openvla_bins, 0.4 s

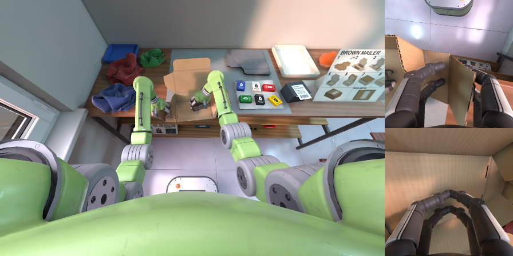R 13 -133 854, -42 43 80, -90 -10 -42, 0, tips 19 -3 144, 18 5 146, -18 5 147, -18 -3 146. L -171 -81 806, 18 42 89, -98 17 12, 17, tips 18 19 145, 18 -14 144, -18 -14 144, -18 19 145. Base. Head 0 64. Camera 725, 0 -44 -90

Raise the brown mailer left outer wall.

128 128 128 128 128 128 0 128 128 128 128 128 128 128 128 128 128 128 128 130 124 127 133 176 105 57 128 132 129 128 123 130 128 122 130 128 133 129 128 128 128 128 128
